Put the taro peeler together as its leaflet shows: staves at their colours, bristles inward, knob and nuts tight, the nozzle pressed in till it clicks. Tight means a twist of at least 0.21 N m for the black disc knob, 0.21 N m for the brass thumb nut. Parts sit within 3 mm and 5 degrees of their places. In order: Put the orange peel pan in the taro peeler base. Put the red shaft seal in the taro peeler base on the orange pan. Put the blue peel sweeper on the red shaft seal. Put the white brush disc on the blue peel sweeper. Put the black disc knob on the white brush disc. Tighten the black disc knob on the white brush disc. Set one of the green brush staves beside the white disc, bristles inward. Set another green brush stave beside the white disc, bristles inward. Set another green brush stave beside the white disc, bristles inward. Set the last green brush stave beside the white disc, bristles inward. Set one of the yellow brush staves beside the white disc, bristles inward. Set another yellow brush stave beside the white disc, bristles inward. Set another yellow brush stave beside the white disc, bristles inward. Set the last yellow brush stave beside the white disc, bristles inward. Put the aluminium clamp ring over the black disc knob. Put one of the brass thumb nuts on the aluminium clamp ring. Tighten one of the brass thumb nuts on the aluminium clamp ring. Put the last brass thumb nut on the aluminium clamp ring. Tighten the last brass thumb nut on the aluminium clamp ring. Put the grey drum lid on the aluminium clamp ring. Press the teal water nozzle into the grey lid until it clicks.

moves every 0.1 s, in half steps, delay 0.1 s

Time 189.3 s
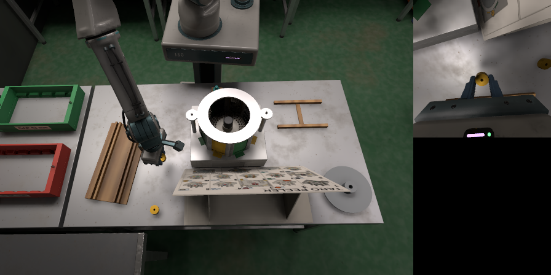C564 R455697329502600499487499401029e437570381

R547378540502408499500e491432576
R547390542502402499500e494444570
R551402541502400499500e496456563
R553414540502398499500e495466557
R554420542502398499500e494474553
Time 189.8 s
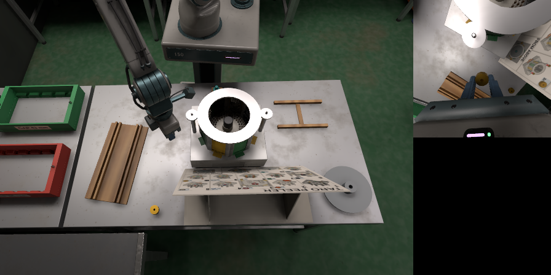C564 R466668339501600501562500421029e437553399

R553434540502398499500e488484543
R552448536502400499500
R545478530502414499500
R537508525501434497500
R523532515499462498500
